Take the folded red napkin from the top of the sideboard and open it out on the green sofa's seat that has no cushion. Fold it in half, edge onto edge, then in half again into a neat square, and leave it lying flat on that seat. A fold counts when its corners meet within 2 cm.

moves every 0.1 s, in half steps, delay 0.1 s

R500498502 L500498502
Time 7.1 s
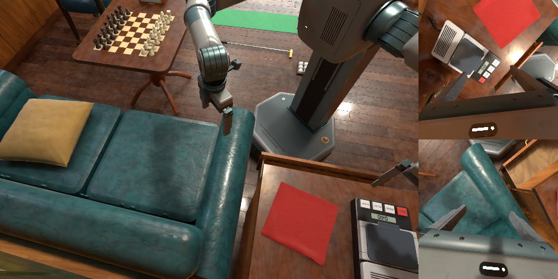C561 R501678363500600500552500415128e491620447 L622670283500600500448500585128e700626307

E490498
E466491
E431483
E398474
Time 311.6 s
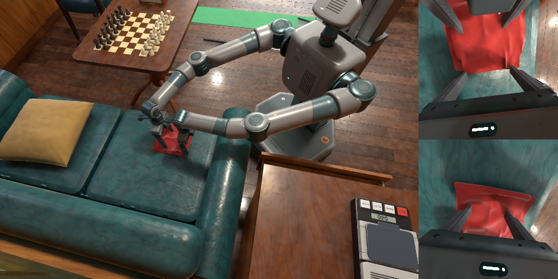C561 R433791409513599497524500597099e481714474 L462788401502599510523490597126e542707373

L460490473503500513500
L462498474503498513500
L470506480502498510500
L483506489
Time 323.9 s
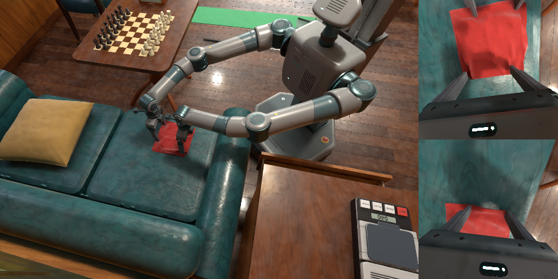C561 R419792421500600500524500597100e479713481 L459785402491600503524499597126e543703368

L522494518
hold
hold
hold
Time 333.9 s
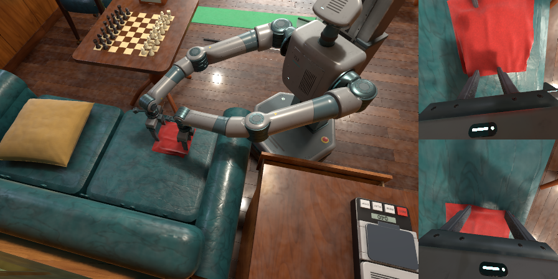C561 R419792421500600500524500597100e479712481 L459790397495600501524501597052e543706371

L501514496
L501510498499500502503
hold
L503500497499500502509
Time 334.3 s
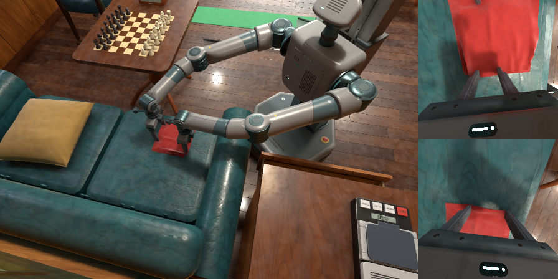C561 R419792421500600500524500597100e479712481 L459791397494600500524501597055e543707371

L502500494
L501500493500500500505
L500500490
L499500492500500500506
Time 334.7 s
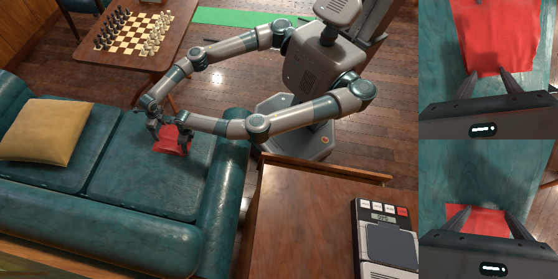C561 R419792421500600500524500597100e479712481 L459791396494600501524501597066e543707371

L500500490
L499500492500500500505
L500500490
L499500492500500500506
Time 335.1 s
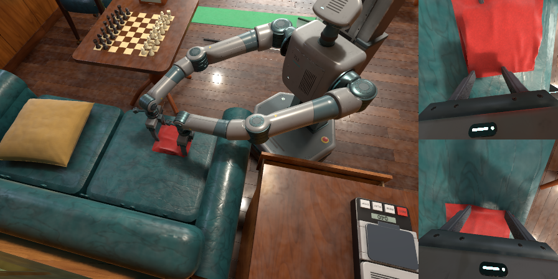C561 R419792421500600500524500597100e479712481 L459791394494600501524501597077e543707371

L500500490
L499500492
L499500492
L501500493
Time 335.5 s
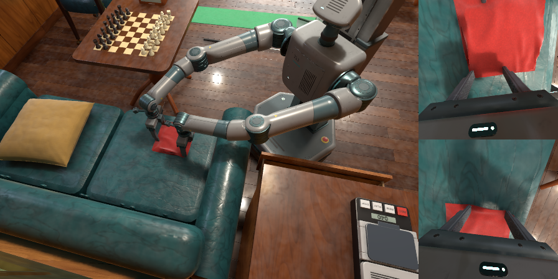C561 R419792421500600500524500597100e479712481 L459791393495600501524500597083e543707370

hold
L503502497500500500503
hold
L501504498
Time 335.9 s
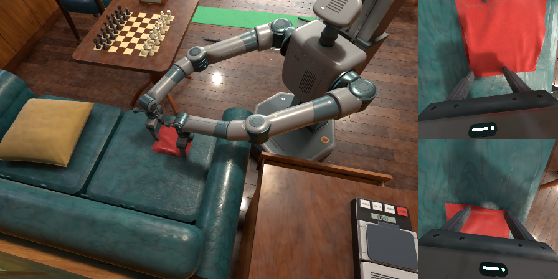C561 R419792421500600500524500597100e479712481 L459791393495600501524500597086e543708370

L501504498500500500500
hold
hold
hold
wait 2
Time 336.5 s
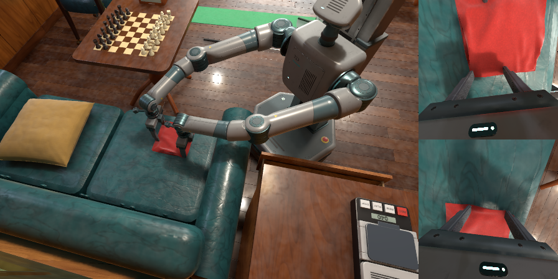C561 R419792421500600500524500597100e479712481 L458791393495600502524499597086e543708371

L501506498
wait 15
L503504500
L503500500
L503494500
L502486501
L503470503
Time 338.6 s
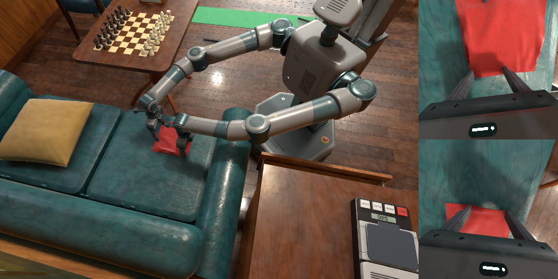C561 R419792421500600500524500597100e479712481 L459791393495600502524500597086e543708370

L505456507499500502507
L509444518e499462492
L515442533500500500505
L515446538
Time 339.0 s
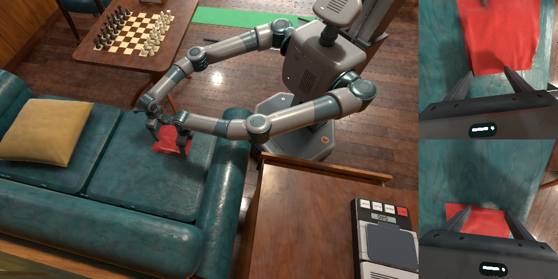C561 R419792421500600500524500597100e479712481 L459784395494600501524500597098e543702368

L515458538
L510472526
hold
hold
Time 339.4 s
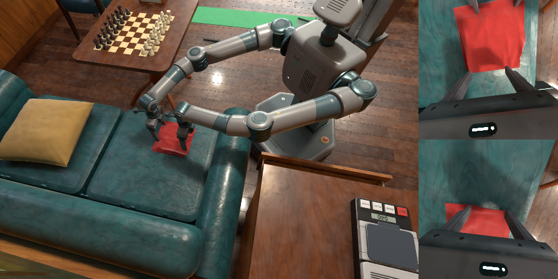C561 R419792421500600500524500597100e479712481 L461779400494600501524500597098e543698368

hold
hold
L498500493504500501491
L491500482512500502473
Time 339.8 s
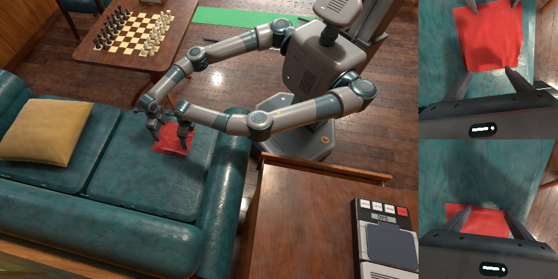C561 R419792421500600500524500597100e479712481 L461778400495600502524499597075e543698368

L481502466520498501500
L474506456527498502491
L473514454524500502500
L473524460519500502500
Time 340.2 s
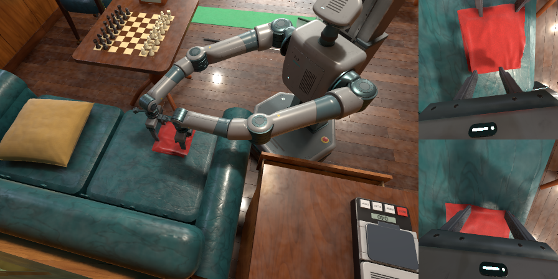C561 R419792421500600500524500597100e479712481 L457779394494599514523488597062e544702366

L479534472
L485538480
L493540489502500501500
L497536495502500501497
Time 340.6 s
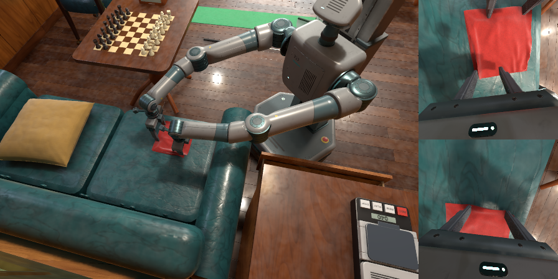C561 R419792421500600500524500597100e479712481 L454785390494598518523484596062e543708372

L500530500
L502524501
L503514500
L504510498
